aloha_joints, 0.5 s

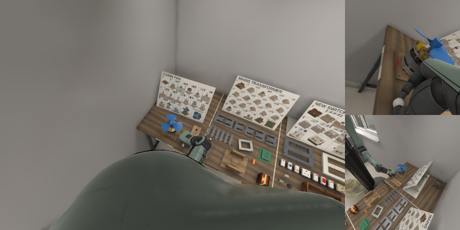R joints 48 -1 83 36 -70 -77, 430 -210 27, 0 0 -100, 94 34 0, 4, tips 19 40 148, 22 73 150, 8 52 83, -14 48 74. Torso joints 834. Base. Head -17 57. Camera 97 -21 1001, 52 -16 -84, -30 -95 0
[0.842, -0.021, 1.454, 0.632, -1.230, -1.342, 0.03, 0.019, 0.040, 0.148, 0.022, 0.073, 0.150, 0.008, 0.052, 0.083, -0.014, 0.048, 0.074, 0.834, 0.000, 0.000, 0.000, -0.302, 1.001]

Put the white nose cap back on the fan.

[0.807, -0.029, 1.805, 0.587, -1.486, -1.105, 0.00, 0.022, 0.062, 0.140, 0.025, 0.052, 0.142, 0.008, 0.052, 0.077, -0.014, 0.050, 0.069, 0.834, 0.000, 0.000, 0.000, -0.303, 1.000]
